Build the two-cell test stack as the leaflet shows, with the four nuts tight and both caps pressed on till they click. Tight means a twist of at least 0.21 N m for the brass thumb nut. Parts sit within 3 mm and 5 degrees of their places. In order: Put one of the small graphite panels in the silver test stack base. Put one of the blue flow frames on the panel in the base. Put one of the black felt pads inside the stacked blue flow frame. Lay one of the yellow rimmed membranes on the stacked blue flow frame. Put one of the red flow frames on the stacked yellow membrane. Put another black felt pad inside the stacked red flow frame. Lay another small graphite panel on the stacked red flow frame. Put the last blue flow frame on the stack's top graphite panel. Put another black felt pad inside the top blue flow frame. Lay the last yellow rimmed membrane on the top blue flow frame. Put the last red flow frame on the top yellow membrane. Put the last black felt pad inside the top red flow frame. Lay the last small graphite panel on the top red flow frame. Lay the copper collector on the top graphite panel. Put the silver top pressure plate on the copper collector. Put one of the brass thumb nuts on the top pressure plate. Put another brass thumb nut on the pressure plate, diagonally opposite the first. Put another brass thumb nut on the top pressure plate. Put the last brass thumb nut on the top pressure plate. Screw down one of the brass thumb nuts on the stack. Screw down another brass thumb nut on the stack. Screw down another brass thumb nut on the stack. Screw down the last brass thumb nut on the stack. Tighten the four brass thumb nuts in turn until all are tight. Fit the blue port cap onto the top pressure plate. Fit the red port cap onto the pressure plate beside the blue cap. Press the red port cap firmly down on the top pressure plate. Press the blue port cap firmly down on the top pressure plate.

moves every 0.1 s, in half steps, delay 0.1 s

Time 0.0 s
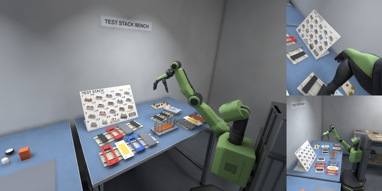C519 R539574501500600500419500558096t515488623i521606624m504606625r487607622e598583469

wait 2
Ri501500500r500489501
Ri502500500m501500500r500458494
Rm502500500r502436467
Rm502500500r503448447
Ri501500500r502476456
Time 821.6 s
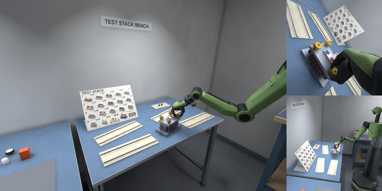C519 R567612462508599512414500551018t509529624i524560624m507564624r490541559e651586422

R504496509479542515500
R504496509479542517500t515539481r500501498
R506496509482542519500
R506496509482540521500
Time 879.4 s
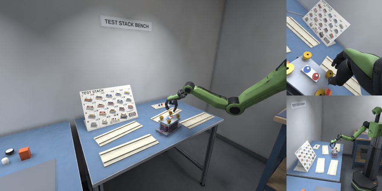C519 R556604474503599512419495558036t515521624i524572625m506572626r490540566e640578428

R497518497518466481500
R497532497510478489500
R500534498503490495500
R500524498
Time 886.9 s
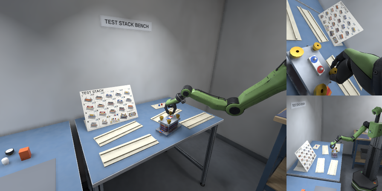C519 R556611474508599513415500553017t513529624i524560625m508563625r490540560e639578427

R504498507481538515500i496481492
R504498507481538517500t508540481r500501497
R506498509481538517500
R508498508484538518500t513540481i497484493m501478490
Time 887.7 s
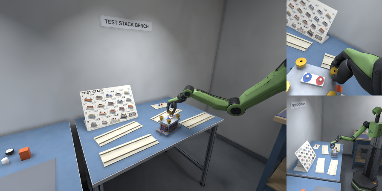C519 R556611474481598490453500588015t506531623i525558625m508564626r490542556e644580429

R507500504492520516500t518538482i495482492r500501499
R507500504496512509500t520537482m496475488
hold
Rt521537481i493482491m495474487
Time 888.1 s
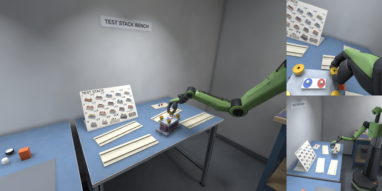C519 R556611474473596489461500592014t506532623i527558625m511565626r490543555e647581428

Rt521537482
Rt516529489i495485493m495479490
Rt505511497i502491497m499495498
Rt498501499i504497499m502503500
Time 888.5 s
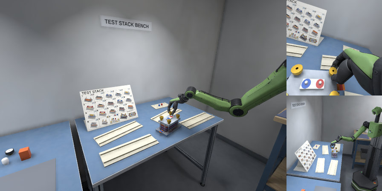C519 R557611475473596489462500592017t509530624i525561626m510562625r490543555e647581429

R497500497t498499499i501499499m501505500
Rt498498499i501500499m502505500
R498498499500500500500t499497499i501502499m501505500
Rt504491501i501512499m498509500r500498505
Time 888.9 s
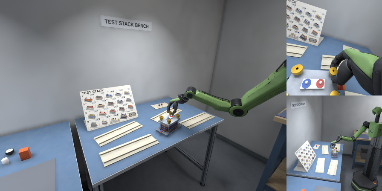C519 R557611475472595489462500592023t507528623i527563625m512568625r490543555e647581428

Rt506493502i498512500m497505500r500499505
Rt507496501i497508500m497502500r500499505
R502500500t504499501i497501501m497499500r500499506
Rt503501500
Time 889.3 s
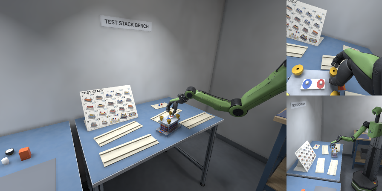C519 R557611475473595489462500592037t513521624i525573625m508573625r490541562e647581428

R500498500m498499500r500499504
R500494500
R500484500r500500501
R501474498501498498500
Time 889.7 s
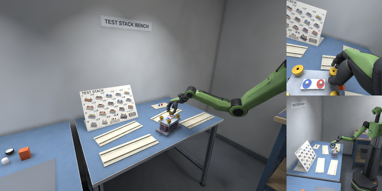C519 R557610475473596489462500592036t515522624i524572626m506572625r490540566e647581429

R505470488509482488500
R511472479520464479500
R516484472525454476500
R519496467527450475500
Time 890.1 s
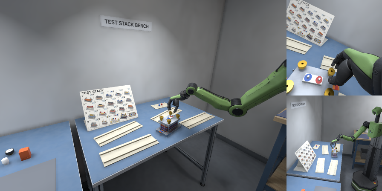C519 R560604471487599497442495581035t515522624i524572626m506572625r490540566e647581428

R519500467527448473500
R519502467525450474500
R519502467525450474500
R519504469525450476500
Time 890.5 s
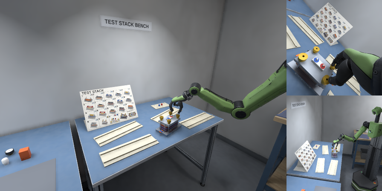C519 R565604465504599515415496552035t515522624i524572626m506572625r490540566e649584424

R515518476518462481500
R509532486510478489500
R503534493503490495500
R500526498
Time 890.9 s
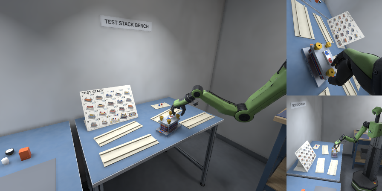C519 R567610462509596525406500534035t515522624i524572626m506572625r490540566e651586421

hold
Ri500501500
R500504498
hold
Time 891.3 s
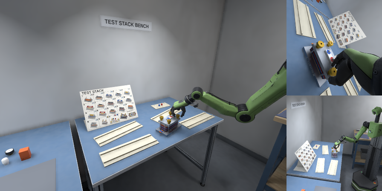C519 R567611462509596525406500534035t515522624i523571625m506572625r490540566e652586421

Rt500503500i500496500m500496500
Rt500511500i500488500m500488500
R498502499t500511500i500488500m500488500
Rt500511500i500494500m500489500
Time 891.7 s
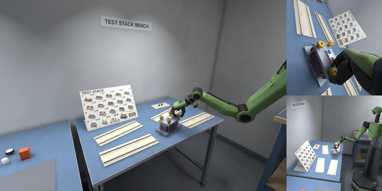C519 R567612462509596525406500534021t515527625i524563626m506564626r490540566e652586421

R500500498t501506498i500497498m500497498
R501502498498502500500t503522492i498490496m499491495r500500498
R500502500t504535484i497483493m499484490r500500497
R500500500496506501500t505538482i497481493m499481490
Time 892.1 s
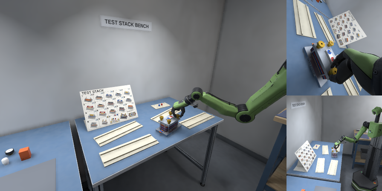C519 R567612462509597524406500535018t515529624i523562625m506563625r490540564e652586421

R499498502493514504500t505538482i497480492m499480490r500500497
R499498504485524508500r500500497
R501498506482532510500
R502498508480536511500i497482493r500500497
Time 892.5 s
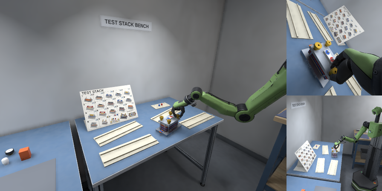C519 R567612462507599513413500550017t512530624i523560625m505564625r490540561e651586422

R504498507480538513500
R506498507481538515500t510538481i497484493m500479490r500501497
R506498507481538517500
R508500506484538518500
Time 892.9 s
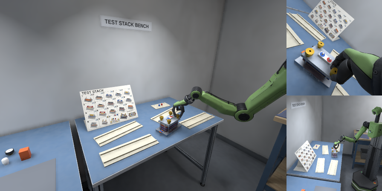C519 R567612462498600498430500572017t509530623i523559625m508564625r490541557e652586423

R508500506484536520500t513538482r500501499
R510500506484536520500
R510500506485536522500t517537482m496476489r500501499
R510500506488528519500t519537482r500501499
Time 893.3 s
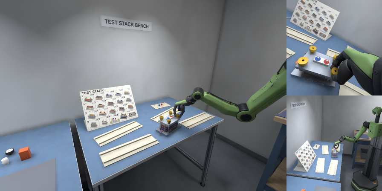C519 R567611462481598489450500587016t506531623i523558625m509566625r490542556e656587423

R510500506491520514500
R510500506496512507500t521537482i497484493m496475488
R509500504497506503500
R507500504t522537482
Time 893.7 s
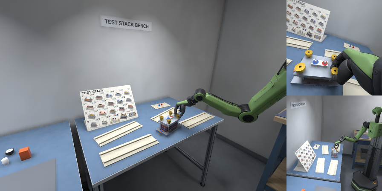C519 R567612462474596487458500591013t509532622i525560625m499562625r490543556e659588423

Ri495480491m506483492
Rt509533485i495482492
Rt507524491i497488495m505488494r500499502
Rt506504499i499500498m502499497r500499505
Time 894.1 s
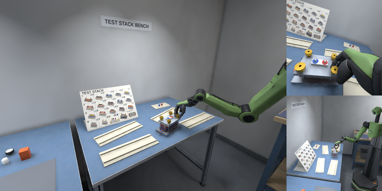C519 R567612461473595487458501591014t509533622i525561625m504563626r490543556e659588423

Rt506490502i499510500m502508499r500496507
Rt506487502i498511500m502509499r500498507
R502494508502500501500t506487502i498510501m502509500r500499506
R500498502t502493501i499504500m501504500
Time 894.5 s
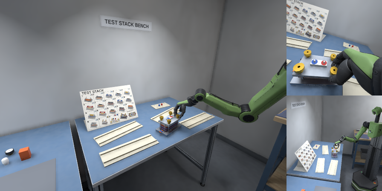C519 R568612463473595487459500591035t515522624i524572625m506572625r490540564e659587423

Rt500499500i500501500m500501500
Ri500498500m500499500
R500498500t499502500
R500492500i500499500m500499500
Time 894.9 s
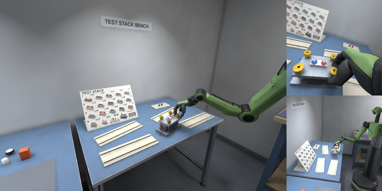C519 R568611462473595488459500591037t515521624i524572626m506573625r490540566e659587423

R500478502501500498500
R496468499503496495500
R470472493512476489500
R443480487521452483500
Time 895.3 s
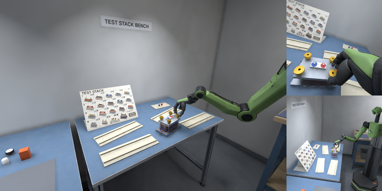C519 R565606462477597489452498588035t515522625i524572625m506572625r490540566e655586424

R428490484526440479500
R428498482528438479500
R429500480530438479500
R433500479530436481500
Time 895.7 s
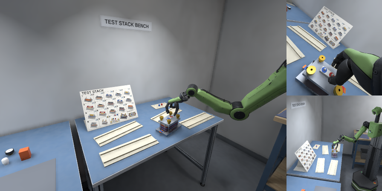C519 R551605459495600504418494556035t515522625i524572625m506572625r490540566e639581420

R433500477530438481500
R437502476531440482500
R450514481525452486500
R468530485516466490500
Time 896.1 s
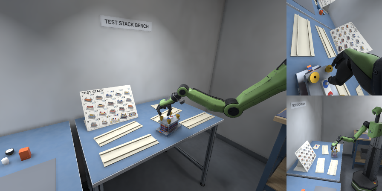C519 R538606455503597525401499516035t515522625i524572625m506572625r490540566e628575417

R484532492509482496500
R495524497
R500514498
hold
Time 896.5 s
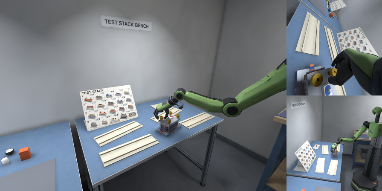C519 R536612455502596529400500508035t515522625i524572625m506572625r490540566e626574416

hold
hold
R502498501498502500500t500509500i500491500m500492500
R503496503t500512500i500488500m500488500
R502496501498502500500t500513500i500487500m500488500
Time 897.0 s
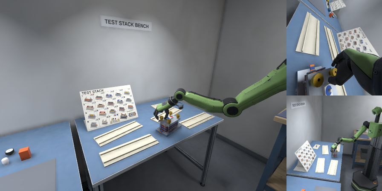C519 R536612455502596528400500509028t515525625i524568626m506568625r490540566e627574416

R500498500t500503498i500499499m500500499
Rt501518494i498494497m499494496r500500498
R500500502498502500500t503532486i497487494m499487493r500500497
R499498502494506501500t504538482i497482493m499483492
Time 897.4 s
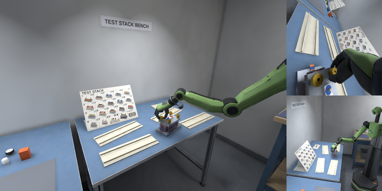C519 R536612455503596528401500510020t515529624i523563625m506565625r490540565e627574416

R499496502490512502500t503533485i498484494m500485493r500500497
R497496505484522504500t504537483i498481493m499482492r500500497
R497496507479532505500t503534485i498482493m499483492
R500496508477536507500t503528488i498487495m499486494r500500497
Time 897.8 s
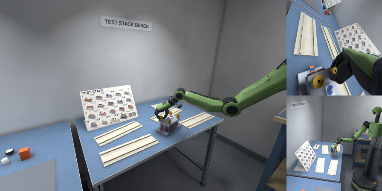C519 R536612455504598518403500523018t515530624i524562625m505564624r490540561e626573417

R500496508477538507500t505532486i497486495m500485494
R502496510478538509500t507536483i497485494m500483492r500501497
R502496510478538511500t509538482i497485494m500481492
R505496511478538513500t511538482r500501498
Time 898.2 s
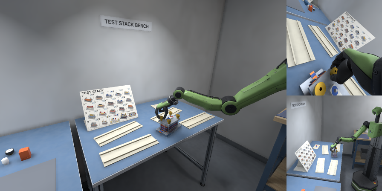C519 R536612455500600500412500547017t510531624i524560624m505565624r490541558e626573418

R507496511479538515500r500501498
R507498511479538517500t514538482m498480491
R509498510481536517500
R509498510485530514500t518538482r500501500
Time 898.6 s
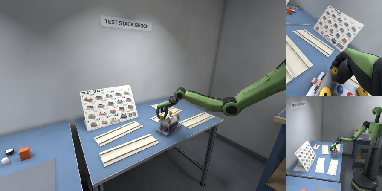C519 R536611455487598487428500569016t506531623i524558624m506566625r490542556e629575418

R509498510489522513500
R506498509494514508500
Rt520536482i496485493m501478490
R504498509
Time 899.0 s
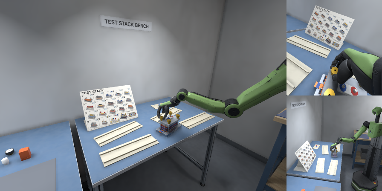C519 R536611455478596482437500577015t506533623i524559625m504566625r490543556e631576418

hold
Rt515528489i497488495m502484493
Rt505510497i499495498m501494498
Rt499499500i500501500m500501500
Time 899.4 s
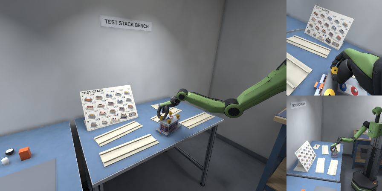C519 R536611455478596482437500577016t508532623i524560625m504566625r490543556e631576418

Rt499498500i500502500m499502500
Rt500497500i500503500m499503500
Rt500497499i500503499m499504500
Rt504491500i500509499m501507500r500498504
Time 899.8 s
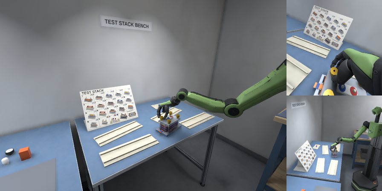C519 R537611456478596482437500578024t507528623i525564625m502569625r490543556e631576419

Rt506492501i499510500m503504500r500499505
Rt507495502i499507501m503501501r500499505
R500500498i499502501r500499506
Rm501499500
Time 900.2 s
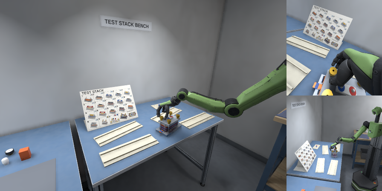C519 R537611456478596482438500578037t514521624i524573625m505573626r490541562e631576419

R500498500t501501500i500499500r500499504
R500494500
R500484500
R503474503503498497500t501500500
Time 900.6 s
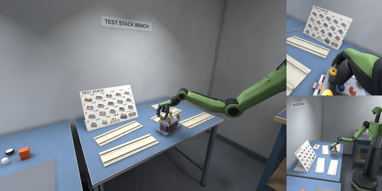C519 R537610456478596482438500578036t514522624i524572625m506572625r490540566e631576419

R519472518516484490500
R536474532528470481500
R548486540535464475500
R552496545537462473500
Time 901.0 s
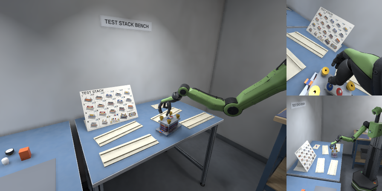C519 R544605462492600497424496565036t515522624i524572625m506572625r490540566e633576422

R552500545536460471500
R549500544534460471500
R538516532526470478500
R525532521515482486500
